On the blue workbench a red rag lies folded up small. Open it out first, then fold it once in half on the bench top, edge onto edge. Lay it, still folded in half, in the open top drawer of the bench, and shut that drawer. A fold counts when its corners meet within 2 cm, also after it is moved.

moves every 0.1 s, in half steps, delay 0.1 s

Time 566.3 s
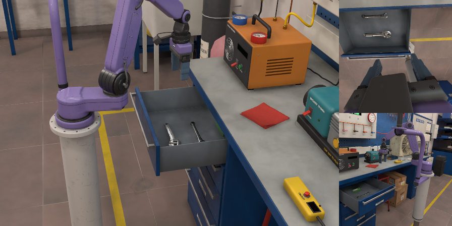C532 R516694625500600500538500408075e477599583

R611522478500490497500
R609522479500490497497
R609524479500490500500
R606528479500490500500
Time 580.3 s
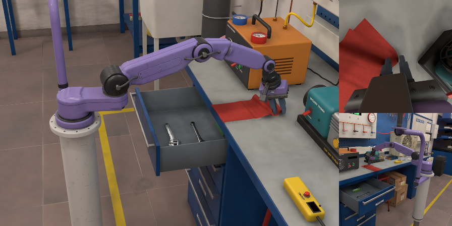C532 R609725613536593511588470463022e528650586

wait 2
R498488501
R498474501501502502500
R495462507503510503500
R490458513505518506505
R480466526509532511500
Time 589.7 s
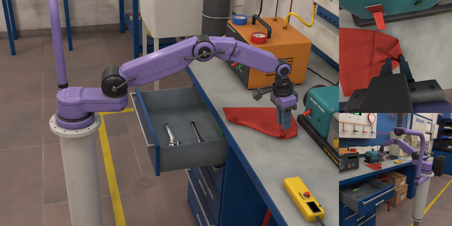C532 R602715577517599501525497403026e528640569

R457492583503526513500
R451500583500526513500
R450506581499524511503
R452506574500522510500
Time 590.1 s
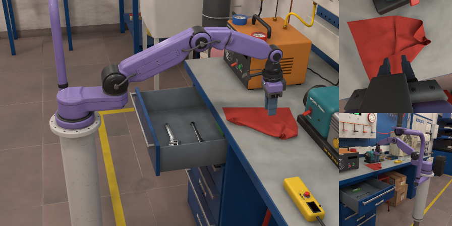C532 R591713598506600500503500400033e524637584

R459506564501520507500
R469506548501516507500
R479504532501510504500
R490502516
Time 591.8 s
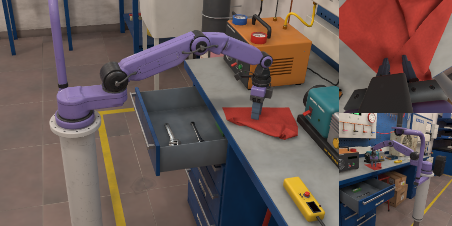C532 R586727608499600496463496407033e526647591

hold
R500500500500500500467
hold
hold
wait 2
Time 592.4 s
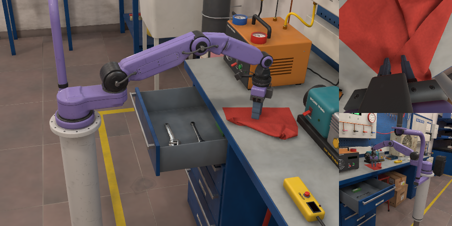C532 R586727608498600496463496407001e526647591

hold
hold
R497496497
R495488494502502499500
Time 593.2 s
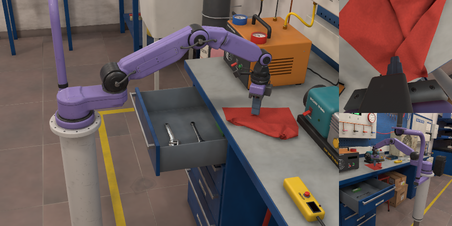C532 R584722606500600499462499408000e524640588

hold
hold
hold
R494488492501502502500
R487476484501504502500
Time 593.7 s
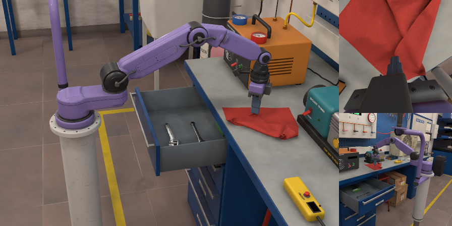C532 R583721605500600500461500408000e523637587

R482464474500506500500
R477454468500506500500
R474450462500506500500
R473452463500508500500
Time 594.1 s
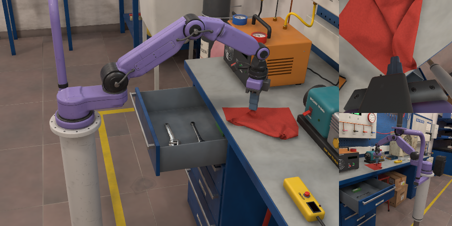C532 R579713600500600500458500409000e520629584

R473458460500508500500
R473464457498508501500
R477484452498508501500
R480506449500508500500
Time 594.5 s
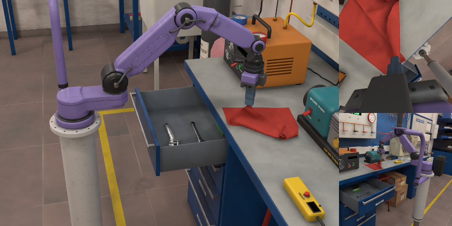C532 R573704591500600500452500412000e513619578

R483524447500508500500
R487536449501506502500
R487542449500506503500
R489540455498506501500
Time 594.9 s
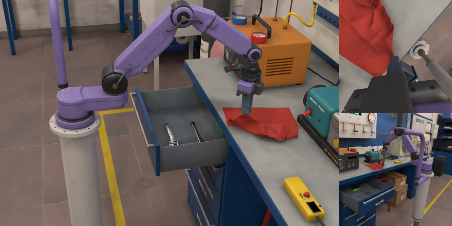C532 R570708579500600501448501415000e512616572

R491536456499506498500
R492534458500506500500
R490532459500506500500
R492530461500506500500
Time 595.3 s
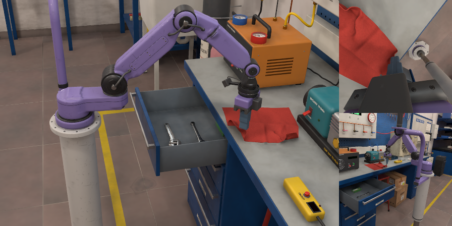C532 R567716570500600500444500417000e514618567

R494526467500504500500
R495522471
R494518477500502500500
R496512485500504500500
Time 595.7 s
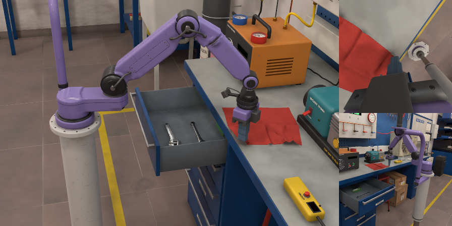C532 R566722562500600500441500419000e516620562

R498506494500502500500
hold
hold
R496500495
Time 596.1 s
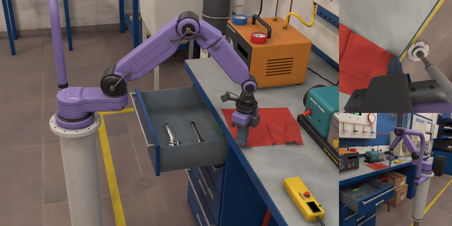C532 R565724560500600500440500420000e516620561

R494502489
R489504483
R484504480
R484504480
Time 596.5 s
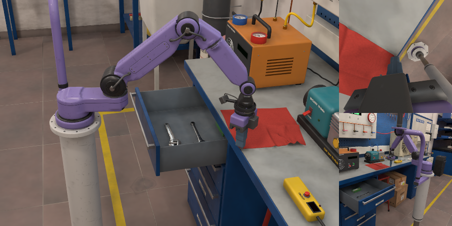C532 R563725557500600500441500420000e516620560

R486504483
R489504486
R492502491500500500520
hold
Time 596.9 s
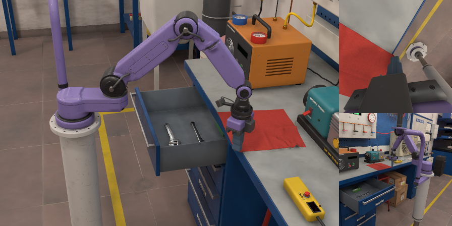C532 R560726553500600500440500420000e515619557

R499500498
hold
hold
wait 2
R502488499
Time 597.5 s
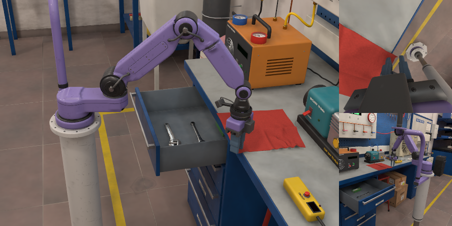C532 R560726553500600500440500420020e515619557

R502474499500498500500
R503466500500490500500
R505464503500478500503
R511472507500464500500
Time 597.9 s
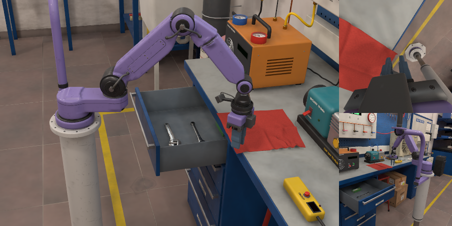C532 R561720553500600500445500416020e512616557

R515482509500454500500
R517488512500448500500
R518490513500448500505
R517492512500452500500
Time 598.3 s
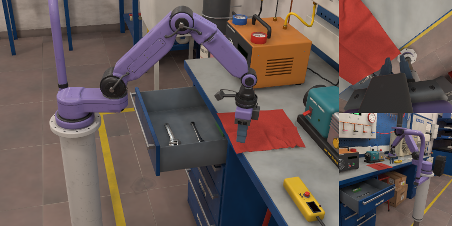C532 R564716555500600500478500402025e512615557

R513492510500460500500
R511494507500470500500
R507496505500478500500
R504498502500488500500
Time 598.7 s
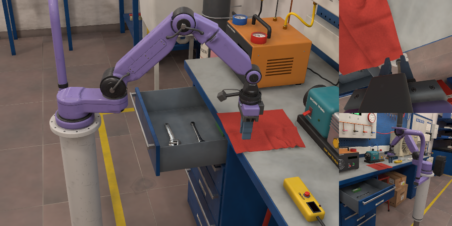C532 R567714557500600500506500400025e513616558

R501500502
hold
hold
R501520494503498500500
R500540490503496500500
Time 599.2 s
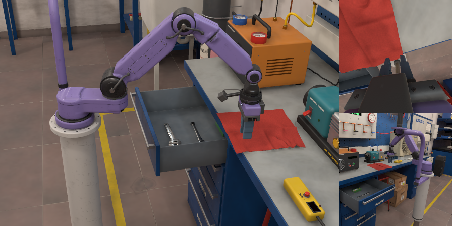C532 R567714557500600500509500400025e513616558

R499554486504494499500
R500556487506494501500
R500540490504496502500
R500520497
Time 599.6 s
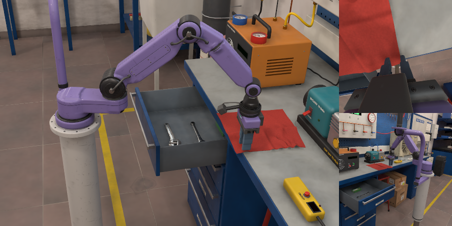C532 R567725555499600504514504401025e518622555

R500508500
hold
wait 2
R500502500500500500475
hold
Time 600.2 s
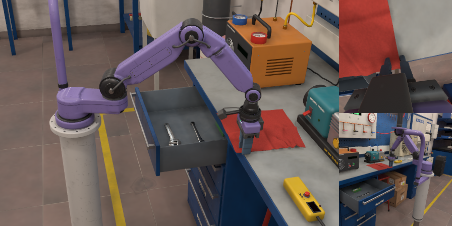C532 R567727554499600504514504401025e519623555

hold
hold
hold
hold
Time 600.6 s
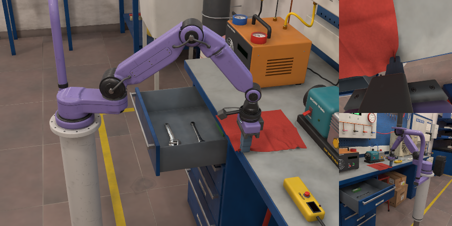C532 R567727554499600504514504401002e519623555

R500500503
R499492508497500500500
R498480514
R499470518494500499500
R499472518494500499500
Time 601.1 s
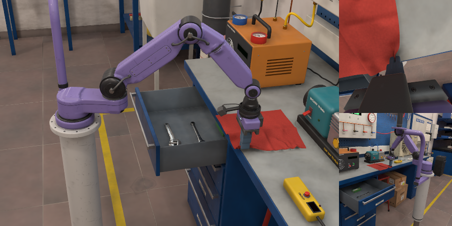C532 R567723557500600502515502401002e517621557

R498480514
R499488506
hold
hold
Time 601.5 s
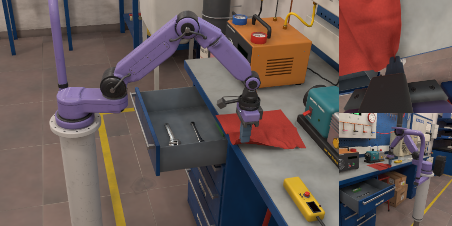C532 R567720559500600501515501401002e516619559

hold
R500488513497500500500
R500476526
R498464540500500500500
R498454548
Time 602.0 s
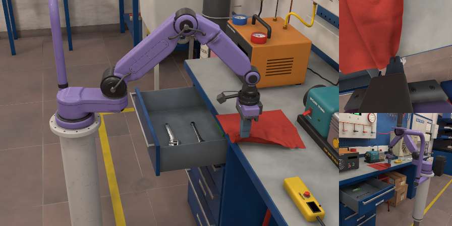C532 R567717563500600500515500401002e514618561

R498450555
R498450555
R497454557
R497460557
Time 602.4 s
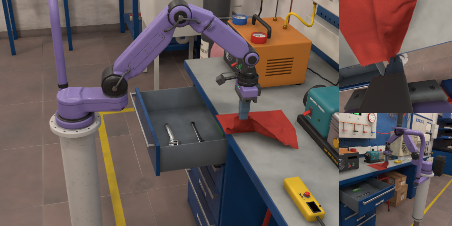C532 R566706575500600500515500401002e510614567

R493482559
R490506562
R488528558
R486544552
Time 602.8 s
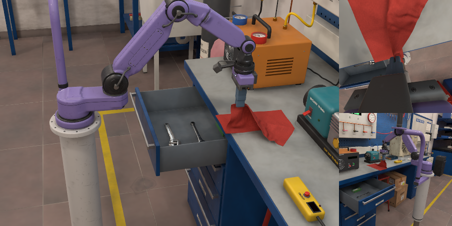C532 R564703588500600500514500401002e507612575

R485548548
R487544544
R487540541
R487536538
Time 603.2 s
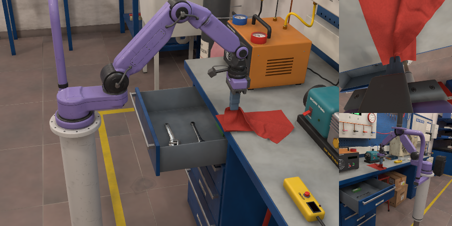C532 R561714599500600500514500401002e510616582

R489530534
R493524529
R493518523
R496512514
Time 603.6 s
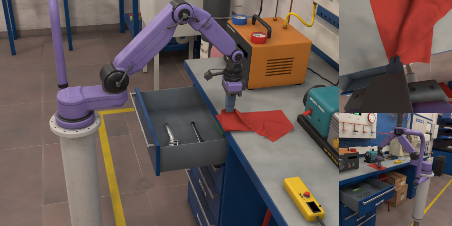C532 R559720607500600500515500401002e511619588

R498508507
hold
hold
hold
R496504501
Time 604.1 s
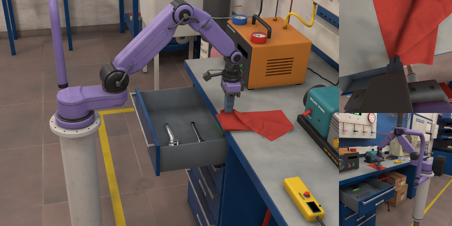C532 R559721608500600500515500401002e511620589

R491508505
R486514511
R486516514
R488514510
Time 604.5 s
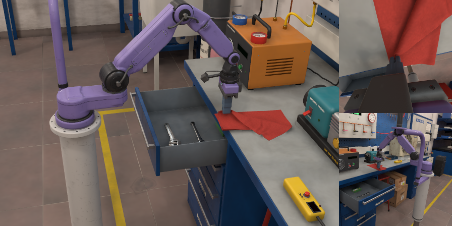C532 R557724609500600500515500401002e511620590

R492508506
R495504504
hold
hold
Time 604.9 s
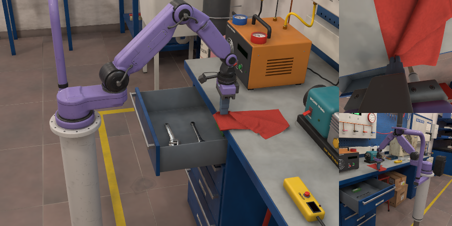C532 R555725610500600500515500401002e511621591

hold
R502500499500500500520
hold
hold
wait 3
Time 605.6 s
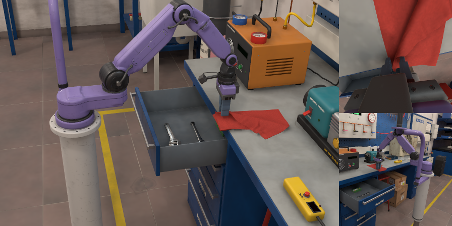C532 R555725610500600500515500401022e511621591

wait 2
R498486501
R502472499
R512462490500502500500
R527460476500506500503
R546464461500508500500
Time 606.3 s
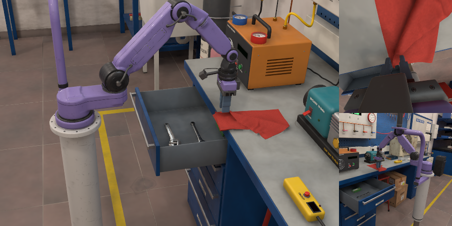C532 R556720609500600500514500401022e509618590

R556472448500508500504
R560480437500510500500
R559486432500510500500
R555494425500508500500
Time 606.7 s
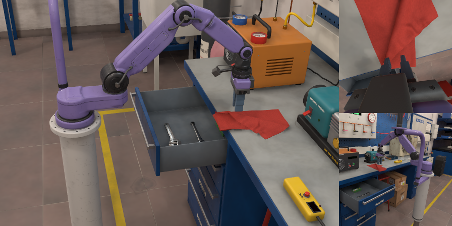C532 R567713599500600500507500400026e513620583

R552500425500508500500
R546502430500508500500
R538502439
R528502455499504498500
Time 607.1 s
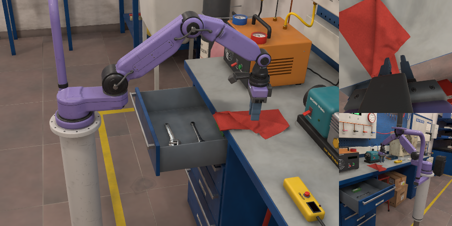C532 R579713582500600501501501400026e520625573

R518502468
R509502485
R503500495
hold
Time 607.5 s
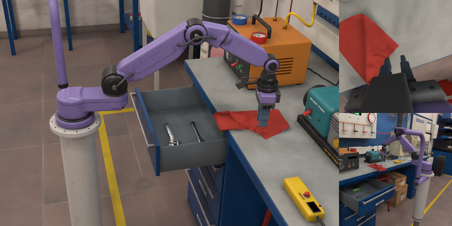C532 R583713575500600500499500400026e522628569

hold
R507522499503510500500
R516544497504518499500
R520556497504522499500
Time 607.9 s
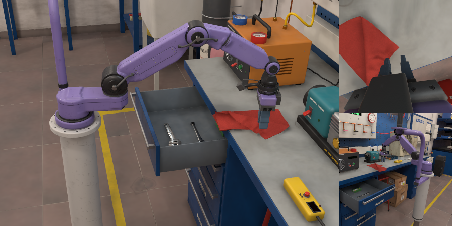C532 R585716574500600501494501400026e523630569

R520558497506520501500
R513544497504514499500
R504522499
R501508502
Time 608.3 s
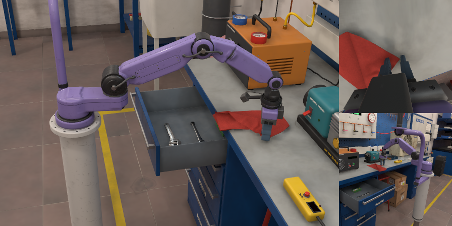C532 R588727574501600504482505402026e528639568

hold
hold
R500502500500500500474
hold
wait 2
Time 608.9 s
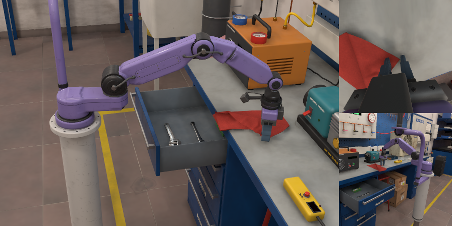C532 R588727574501600504481505402015e528639568

hold
hold
R500500503
R502494506497500500500
R506484511496502498500
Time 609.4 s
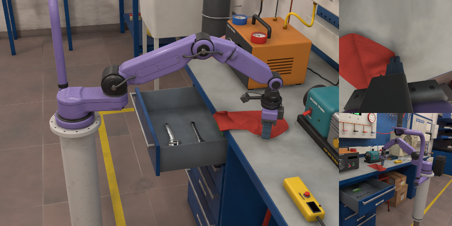C532 R588727574501600504481504402002e528639568

R508474514496504498500
R506474513496502498500
R505482509496502498500
R504490505
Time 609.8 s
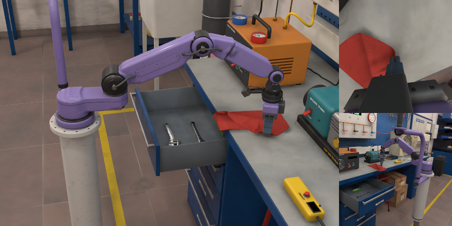C532 R589722577502600501479502402002e527638570

hold
hold
R500500500
hold
R502494506
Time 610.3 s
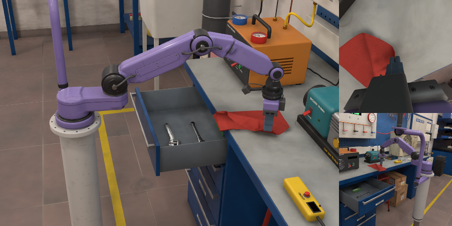C532 R590721577503600500479501402002e527638571

R508482514500504497500
R516470526501506494500
R520458535502508493500
R522452544504510492500
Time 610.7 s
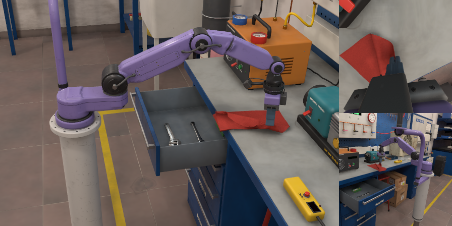C532 R592716581505600501476502403002e526637573

R526450546502512490500
R525456547502512490500
R524466550504512489500
R524488552506512488500
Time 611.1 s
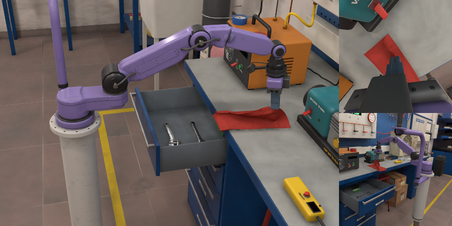C532 R598706592513599502467507406002e525637578

R520516553507512489500
R517534553507512489500
R514544550505510491500
R512544547507510492500
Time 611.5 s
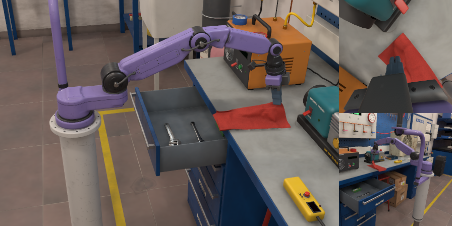C532 R602710604521598505460514409002e526640584

R511540542507510492500
R510532541507508492500
R509528537507508492500
R508522527506506495500
